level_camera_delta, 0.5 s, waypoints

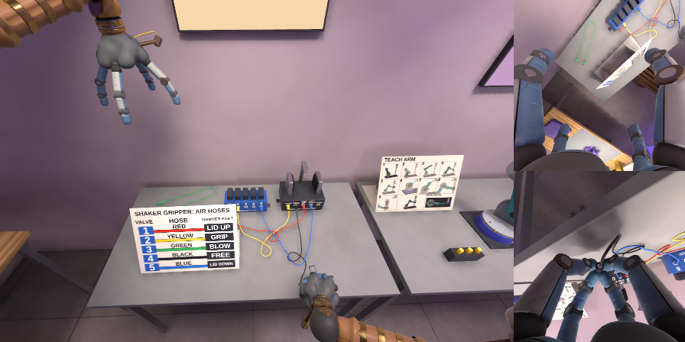R 236 908 326, 18 70 69, -30 -63 72, 8, tips 0 -19 177, 17 0 177, -1 9 174, -12 0 175. L -361 306 634, 0 100 0, 100 0 4, 195, tips 0 110 179, 110 0 179, 0 -110 179, -110 0 179. Base. Camera 964, 0 69 72, 100 0 0

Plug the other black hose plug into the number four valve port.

R413500535500453500492t500518489i479491486m502494497r515496490 L500500500 B500500500
